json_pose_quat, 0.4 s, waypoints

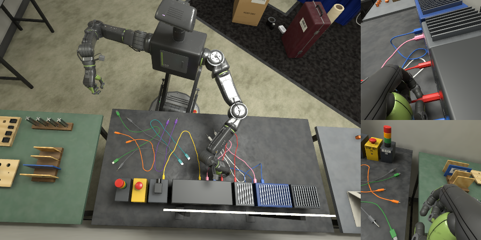R 360 -348 230, 4 38 -93, 100 -7 1, 4, tips 17 33 106, 18 61 108, 6 44 74, -10 40 66, -21 39 59. L 592 452 40, 36 14 -92, 43 -90 3, 0, tips 15 -38 105, 19 -53 109, 7 -44 63, -11 -43 56, -22 -42 51. Base. Camera 841 204 1258, -40 -6 -92, -28 96 6
{"right": {"position": [0.360, -0.348, 0.230], "rotation": [0.128, -0.716, -0.671, -0.145], "gripper": 0.004, "thumb": [0.017, 0.033, 0.106], "index": [0.018, 0.061, 0.108], "middle": [0.006, 0.044, 0.074], "ring": [-0.010, 0.040, 0.066], "little": [-0.021, 0.039, 0.059]}, "left": {"position": [0.592, 0.452, 0.040], "rotation": [0.030, -0.955, -0.220, -0.195], "gripper": 0.000, "thumb": [0.015, -0.038, 0.105], "index": [0.019, -0.053, 0.109], "middle": [0.007, -0.044, 0.063], "ring": [-0.011, -0.043, 0.056], "little": [-0.022, -0.042, 0.051]}, "base": [0.000, 0.000, 0.000]}

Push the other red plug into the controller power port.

{"right": {"position": [0.361, -0.348, 0.230], "ring": [-0.010, 0.040, 0.065]}, "left": {"position": [0.581, 0.447, 0.054], "rotation": [0.030, -0.956, -0.218, -0.193], "gripper": 0.005, "thumb": [0.017, -0.033, 0.106], "index": [0.018, -0.061, 0.108], "middle": [0.007, -0.044, 0.074], "ring": [-0.010, -0.040, 0.066], "little": [-0.021, -0.039, 0.058]}}
